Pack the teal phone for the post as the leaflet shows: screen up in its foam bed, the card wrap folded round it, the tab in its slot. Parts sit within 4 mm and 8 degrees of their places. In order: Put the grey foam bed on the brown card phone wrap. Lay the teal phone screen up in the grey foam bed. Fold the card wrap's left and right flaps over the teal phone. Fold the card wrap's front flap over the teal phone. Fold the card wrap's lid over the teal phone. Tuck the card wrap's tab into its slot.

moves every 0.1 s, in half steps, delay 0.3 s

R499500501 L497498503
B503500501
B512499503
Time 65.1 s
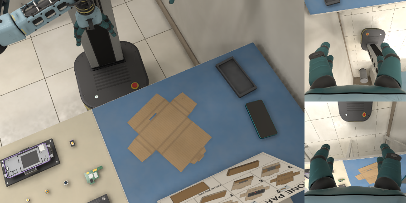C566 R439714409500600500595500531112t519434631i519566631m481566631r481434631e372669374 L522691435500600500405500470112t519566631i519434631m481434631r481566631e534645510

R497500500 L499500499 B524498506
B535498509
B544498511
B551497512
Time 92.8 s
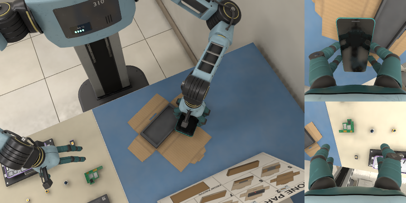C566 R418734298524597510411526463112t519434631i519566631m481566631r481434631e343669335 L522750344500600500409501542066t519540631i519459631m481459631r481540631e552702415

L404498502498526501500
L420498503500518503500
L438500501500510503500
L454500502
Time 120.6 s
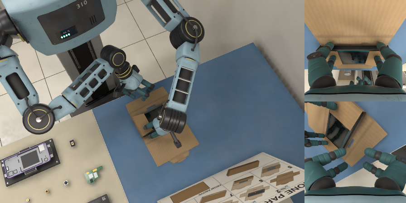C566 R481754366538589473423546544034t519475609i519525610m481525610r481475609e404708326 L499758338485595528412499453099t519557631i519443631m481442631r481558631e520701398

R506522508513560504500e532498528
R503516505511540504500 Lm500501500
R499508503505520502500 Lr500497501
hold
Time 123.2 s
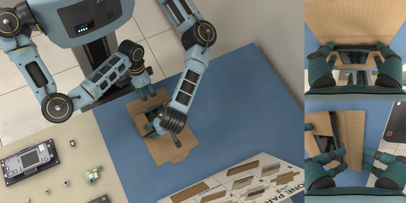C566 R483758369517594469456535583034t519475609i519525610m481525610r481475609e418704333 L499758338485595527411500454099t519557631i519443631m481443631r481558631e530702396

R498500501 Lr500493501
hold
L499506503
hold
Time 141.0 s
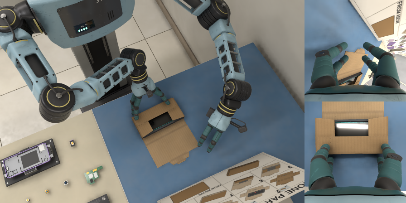C566 R488758356524586455411500454112t519433631i519567631m481566631r481434631e425686329 L539751319462571441462430439034t519525631i519475631m481475631r481525631e546709426

Rt499504502 Le439558478
Rt499505502 Le433554472
Ri500484505 Le427550466
Le424542461
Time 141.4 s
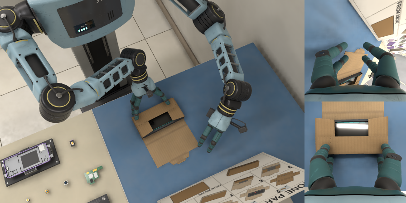C566 R488758356524586455411500454112t518433631i519567631m481566631r481434631e425686329 L539751318462571441462430440034t519525631i519475631m481475631r481525631e541715425

Le428534459
L498502501
hold
Ri500483505
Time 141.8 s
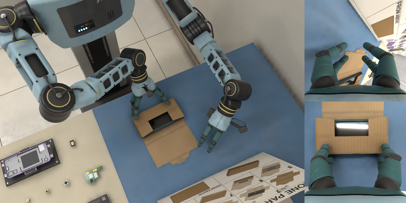C566 R488758356524586455411500454112t519433631i519567631m481566631r481434631e425686329 L539751318461571441462430440034t519525631i519475631m481475631r481525631e529724420

hold
hold
Rt498506502 L499518498501498497500
L496534498e487506498
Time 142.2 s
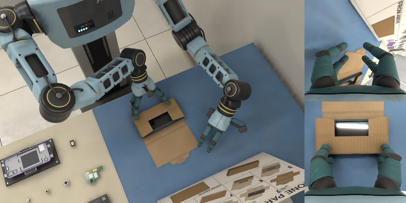C566 R488758356524586455411500454112t519433631i519567631m481566631r481434631e425686329 L539752319462571441462430439034t519525631i519475631m481475631r481525631e523726417

Ri500482505 L493538495
L487530494
L482516489
L478508490
Rt499506502 L481504490
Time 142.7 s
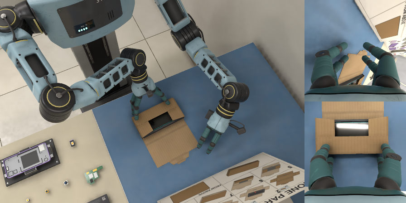C566 R488758356524586455411500454112t518434631i519567631m481566631r481434631e425686329 L538756318463572441462431439034t519525631i519475631m481475631r481525631e521727416

hold
Ri500482505 L488500495500500500500i500498501m500498500
L488494495497500499500m500498501
L487486498m500498501
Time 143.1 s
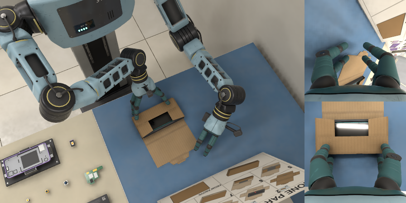C566 R488758356524586454411500454112t518434631i519567631m481566631r481434631e425686329 L536757317464572441462431439033t519525631i519476631m481476631r481525631e520728416

Ri500481505 L491480501501500502500
L501484506
L510496510i500501500m500503500
L512512509m500503500
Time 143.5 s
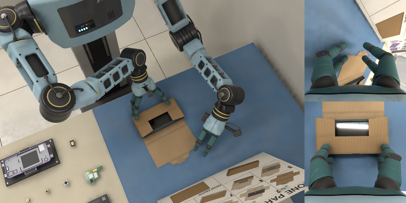C566 R488758356524586455411500454112t519434631i519567631m481566631r481434631e425686329 L535757316464572441461431440035t519525631i519475631m481473631r481525631e520728416

L512522505
L502520499m500501499
L495510496
Rt498506502 L487506494i500499500m500499500
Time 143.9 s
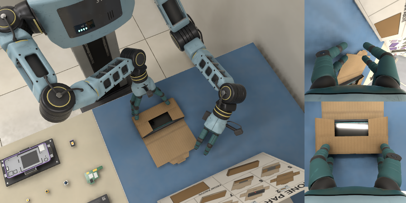C566 R488758356524586454411500454112t519434631i519566631m481566631r481434631e425686329 L536756317463572441461431439035t519525631i519475631m481474632r481525631e521727416

L483502491
L485496495497500499500i500497500m500498501
L487490498492500498500m500497501e485510506
L489480504484500493500
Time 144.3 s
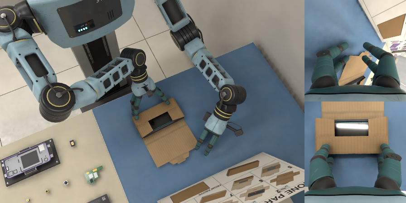C566 R488758356524586454411500454112t519434631i519566631m481566631r481434631e425686329 L537758317464572441461431439032t519525631i519477631m481477630r481525631e521727416

L486468508474500487500
L484456516464500482500i500501500
Ri500482505 L482446524455500478500i500501500m500502500
L477440532448500474500m500504499e455540579
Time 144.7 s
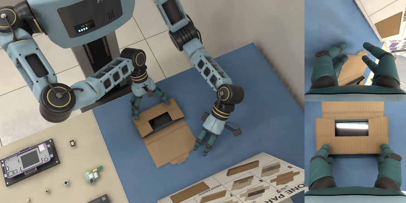C566 R488758356524586455411500454112t518434631i519566631m481566631r481434631e425686329 L535756317465571439460429442035t519525631i519474631m481473631r481525631e519729418

Rt499506502 L473438541442500471500e446538587
L467438551438500469500m500505499e438534596
L468446553442502471500i500499500e443522593
L490470536475510489500
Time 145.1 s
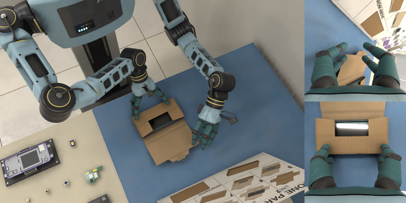C566 R488758356524586454411500454112t518434631i519566631m481566631r481434631e425686329 L533748320474558423450423460034t519525631i519475631m481471632r481525631e515735429

L517500509516518507500t500501500i500498500r500501500
L536536479547528521500
L540560461559534526500t500503500i500497500m500499499r500503500
L532568459560534528500m500497500
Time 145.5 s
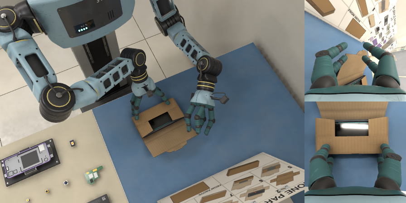C566 R488758356524586454411500454112t519434631i519566631m481566631r481434631e425686329 L530738327480535408437424484035t519525631i519475631m481472631r481525631e506739443

Ri500483504 L520564463554530526500t500503500m500495500r500503500e560434384
Rt499505502 L510552473549524525500e539436395
L500540479543518522500i500499500e525438407
Ri500483505 L497522488529512514500
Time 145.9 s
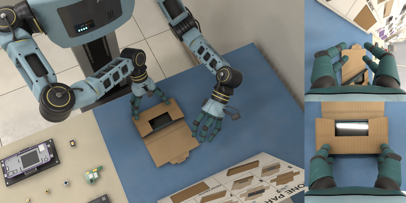C566 R488758356524586455411500454112t519434631i519566631m481566631r481434631e425686329 L535747322459555428444422473039t519528631i519472631m481474631r481527631e522731428

hold
Ri500484505 L500502500505500501500
hold
Rt498505502
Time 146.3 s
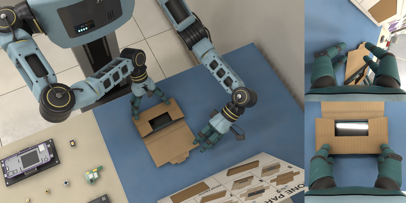C566 R488758356524586455411500454112t519434631i519565631m481566631r481434631e425686329 L536755319442564449450423460042t519529631i519471631m481471631r481529631e527721412

hold
L498502497502496499500
Ri500484505 L498504489503486498500
L496506486505478497500
